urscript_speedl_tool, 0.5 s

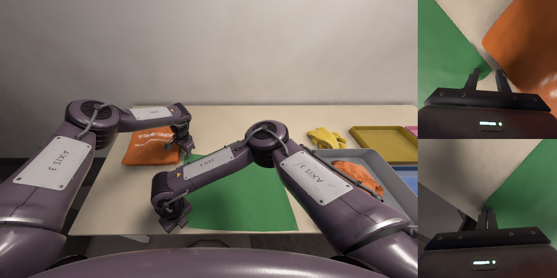R -115 670 130, -2 100 -1, 69 2 72, 2. L -120 663 450, 2 100 -2, -72 3 70, 38. Base. Head 0 50. Camera 684, 0 77 64, 100 0 0

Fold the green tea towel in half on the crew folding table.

speedl(in_tool([-0.001, 0.000, 0.000, 0.00, 0.00, 0.00]), a=5) # right
rq_move(255) # right
speedl(in_tool([0.000, 0.002, 0.022, 0.00, 0.00, 0.00]), a=5) # left
rq_move(174) # left
set_base([0.000, 0.000, 0.000])
set_head([0.00, 0.00])
